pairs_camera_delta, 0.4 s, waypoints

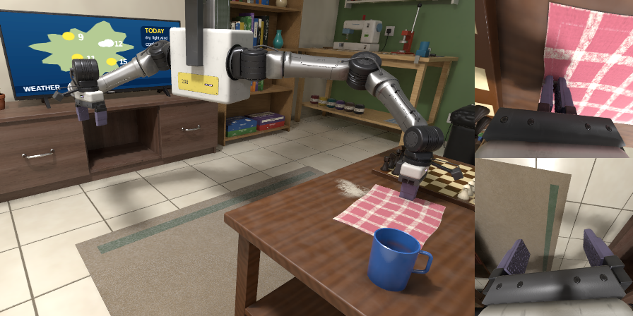R -522 -139 1123, -4 93 37, -84 -23 49, 94. L 508 108 929, -4 93 37, -67 25 -69, 8. Camera 437, 4 -93 -37

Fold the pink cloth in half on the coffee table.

R: position x=-1 y=+0 z=+0 rotation rx=+0.0 ry=-0.1 rz=+0.0 | L: position x=-2 y=+3 z=+1 rotation rx=+0.0 ry=-0.2 rz=+0.5 grip=-3
